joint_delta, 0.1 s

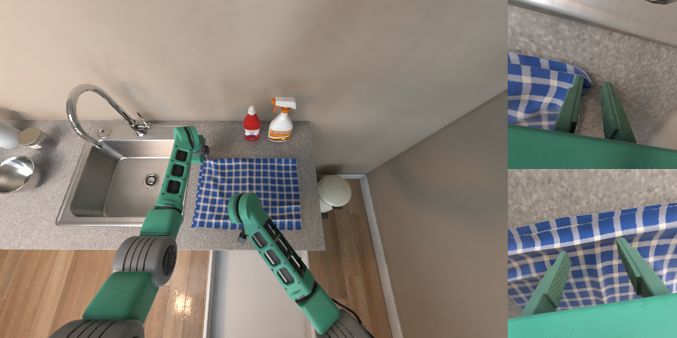R joints -37 -6 18 85 140 118 173, 342 24 207, 0 0 -100, -8 100 0, 68. L joints -1 34 4 43 156 83 65, 625 230 180, 18 0 -98, 98 -4 18, 26. Torso joints 606. Base. Head 0 69. Camera 256 0 973, 36 0 -93, 0 -100 0

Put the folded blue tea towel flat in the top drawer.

R500500497498503495503500 L499488523519482551441500 T503 B500500500
